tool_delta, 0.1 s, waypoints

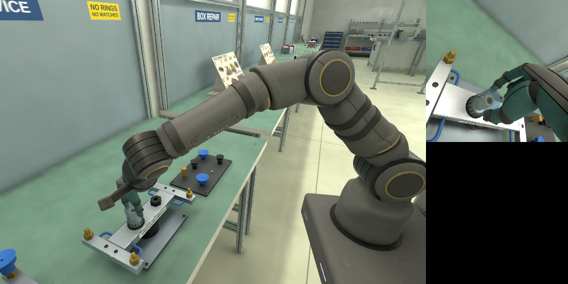R -182 373 373, 0 100 0, -66 0 75, 18, tips 7 17 105, 19 58 105, 6 38 58. Base. Camera 1301, 0 48 88, 100 0 0

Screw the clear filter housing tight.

R500500499500500500487t509500500i493501500m500500500 B500501500
